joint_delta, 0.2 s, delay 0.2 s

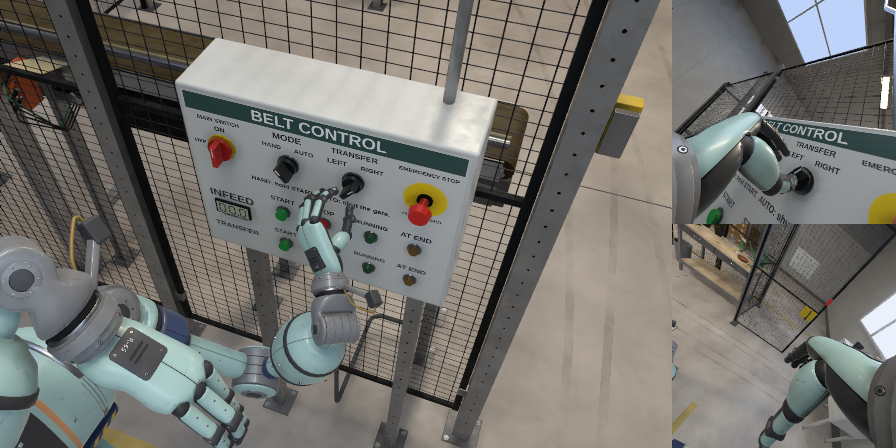R joints 150 5 -81 67 -73 108 -113, 381 50 1481, 0 0 -100, 100 0 0, 96, tips 15 -12 123, 21 106 124, 4 106 125, -13 107 122. L joints 35 18 8 118 -106 -83 79, 367 535 1296, 2 100 1, 76 -1 -65, 28, tips 15 -25 124, 21 -68 125, 4 -68 125, -12 -68 122. Torso joints 413. Camera 615 -141 2059, -23 62 -75, 94 35 0

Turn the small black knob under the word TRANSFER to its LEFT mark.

L493524539480536515528487t500494500i500508500m500508500r500508500
